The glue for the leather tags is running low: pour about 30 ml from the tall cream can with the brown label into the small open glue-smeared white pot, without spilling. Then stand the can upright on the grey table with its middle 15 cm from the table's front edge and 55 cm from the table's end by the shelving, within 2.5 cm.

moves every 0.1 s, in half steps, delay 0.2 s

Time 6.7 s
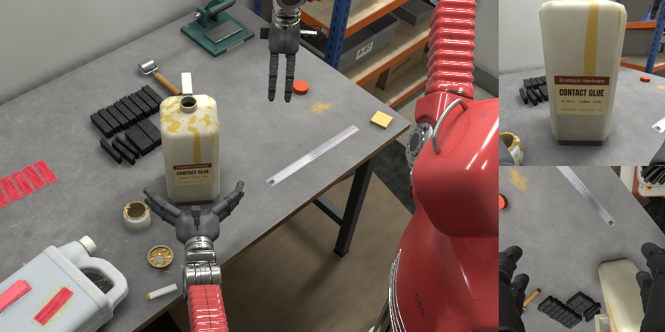C550 R531730517500600500494500400126t518426647i518574647m482574647r482426647e612665518 L483762457489501599599500511126t518601627i518398629m482398629r482602629e509731326

hold
hold
hold
L498504502
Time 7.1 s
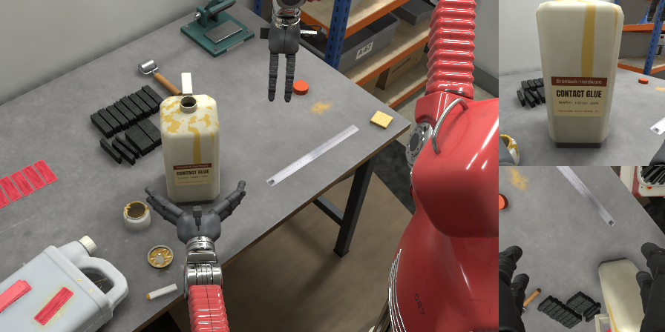C550 R531730517500600500494500400126t518426647i518574647m482574647r482426647e612665518 L484762457489500599599500511126t518601627i518398629m482398629r482602629e509731327

L496506504
hold
hold
L498504502
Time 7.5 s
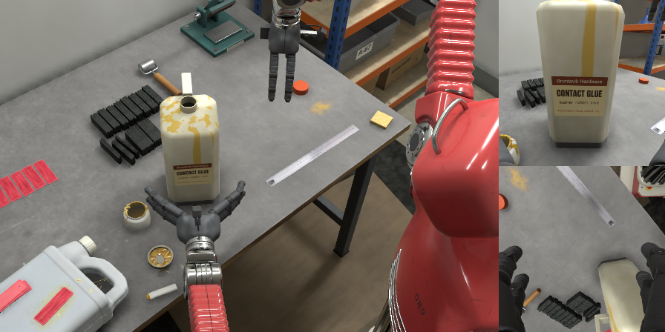C550 R531730517500600500494500400126t518426647i518574647m482574647r482426647e612665518 L483762457489500599599500511126t518601627i518398629m482398629r482602629e509731327

hold
L499506506t500497502i500503502m500503502r500497502
L498510518t500494505i500507504m500507504r500493504
L495518535498498500500t500491508i500511506m500511506r500489506
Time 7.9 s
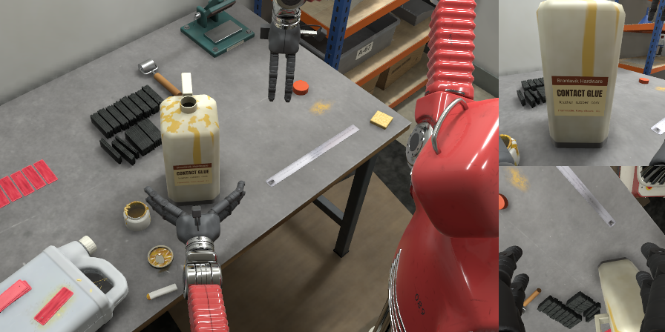C550 R531730517500600500494500400126t518426647i518574647m482574647r482426647e612665518 L483763458489500599599500511126t518601627i518398629m482398629r482602629e509731328

L491526553498496500500t500489509i500512507m500512507r500488507
L490528563500496500500t500489509i500511508m500511508r500489508
L490524565500496500500i500508506m500508506r500492506
L489518561t500495502i500508504m500508504r500492504
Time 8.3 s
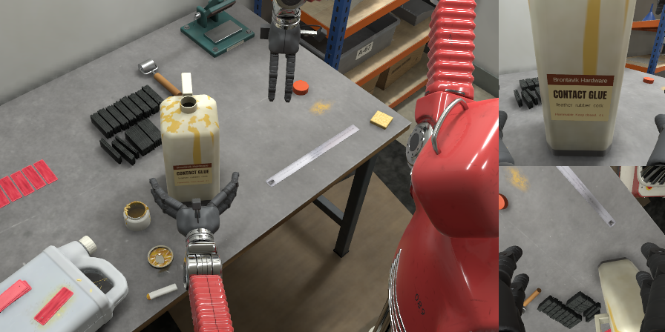C550 R531730517500600500494500400126t518426647i518574647m482574647r482426647e612665518 L482766465488500599599500512126t518590636i518410636m482410636r482590636e510733334

L491510553t500499500i500502501m500502501r500498501
L492506545t500497502i500503502m500503502r500497502
L493504533t500494503i500509504m500509504r500491504
L494504521t500484507i500527509m500527509r500473509
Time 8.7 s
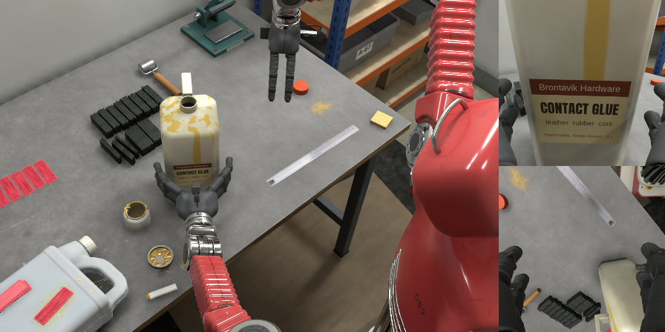C550 R531730517500600500494500400126t518426647i518574647m482574647r482426647e612665518 L481768477487500599599500513126t518584640i518417641m482417641r482583641e514735349

L495504510t500501500i500499500m500499500r500501500
Lt500500501i500496500m500496500r500504500
Lt500507498i500488496m500487496r500511496
Lm500494497
